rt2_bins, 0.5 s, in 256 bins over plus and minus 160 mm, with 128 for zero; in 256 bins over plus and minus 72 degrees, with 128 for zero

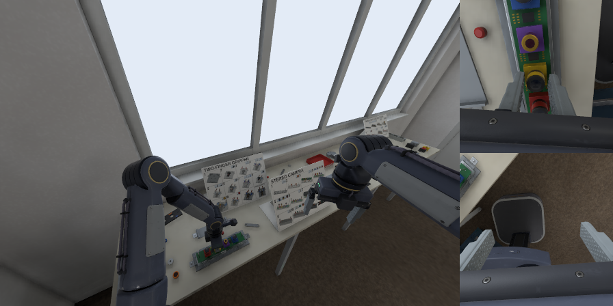R 400 -197 428, 0 0 -100, 0 -100 0, 110. L 399 169 65, 0 -1 -100, -89 -46 0, 30. Base. Camera 59 21 831, 81 20 -55, 24 -97 0

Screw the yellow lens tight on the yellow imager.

0 128 128 128 128 128 128 0 128 128 128 128 128 228 186 128 128 128
